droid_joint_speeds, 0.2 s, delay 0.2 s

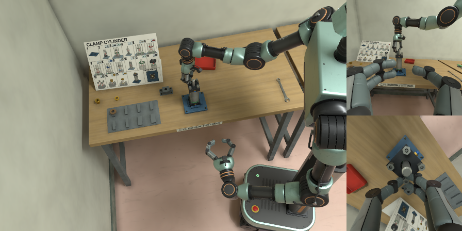R joints 41 3 55 2 -96 -71, 624 -262 1041, 0 0 -100, 36 93 0, 2, tips 0 -10 145, 12 9 147, -12 9 147. L joints -11 11 83 114 -73 -20, 422 95 1080, 37 -92 11, -93 -37 0, 29, tips 0 24 129, 12 -23 131, -12 -23 131. Torso joints 943. Base. Camera 371 761 2317, 19 -52 -84, -97 -21 -9

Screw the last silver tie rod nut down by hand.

[-0.02, -0.01, 0.05, -0.02, -0.03, 1.84, 1.00, 0.000, 0.009, 0.000, 0.000, -0.006, 0.000, 0.000, -0.005, -0.006, 0.00, 0.00, 0.00, 0.00, 0.00, 0.00, 0.77, 0.000, 0.000, 0.000, 0.000, 0.000, 0.000, 0.000, 0.000, 0.000, 0.000, 0.000, 0.000, 0.00]
